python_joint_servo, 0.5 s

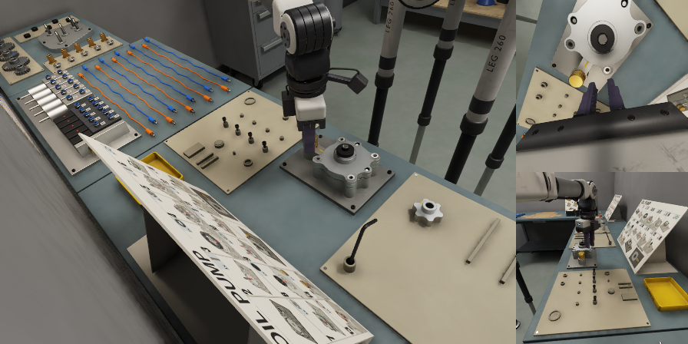R joints 47 99 -88 124 -82 86 -73, 624 109 87, 0 0 -100, 50 87 0, 21. Torso joints 575. Base. Camera 923 521 527, -28 -65 -71, -85 51 -13
arm.servo_j([0.813, 1.732, -1.541, 2.162, -1.424, 1.507, -1.276])
arm.gripper.move(0.021)
torso.move(0.575)
base.move(0.000, 0.000, 0.000)

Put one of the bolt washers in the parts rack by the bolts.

arm.servo_j([0.760, 1.714, -1.584, 2.168, -1.462, 1.480, -1.219])
